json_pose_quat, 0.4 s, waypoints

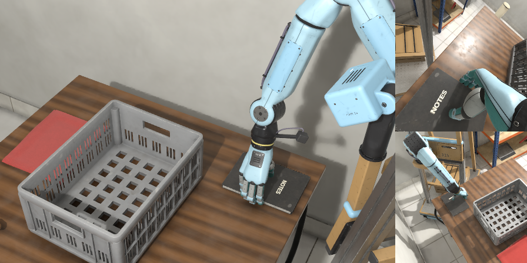R 438 265 766, 16 -27 -95, -70 65 -30, 72, tips 15 4 125, 21 91 125, 4 91 125, -13 91 121, -28 92 108. Camera -519 763 1935, 70 -22 -67, -29 -96 2
{"arm": {"position": [0.438, 0.265, 0.766], "rotation": [0.020, -0.386, 0.909, -0.157], "gripper": 0.072, "thumb": [0.015, 0.004, 0.125], "index": [0.021, 0.091, 0.125], "middle": [0.004, 0.091, 0.125], "ring": [-0.013, 0.091, 0.121], "little": [-0.028, 0.092, 0.108]}}

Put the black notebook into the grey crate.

{"arm": {"position": [0.496, 0.206, 0.766], "rotation": [0.019, -0.386, 0.909, -0.159], "index": [0.021, 0.090, 0.126], "middle": [0.004, 0.089, 0.125], "ring": [-0.013, 0.090, 0.121], "little": [-0.028, 0.093, 0.108]}}
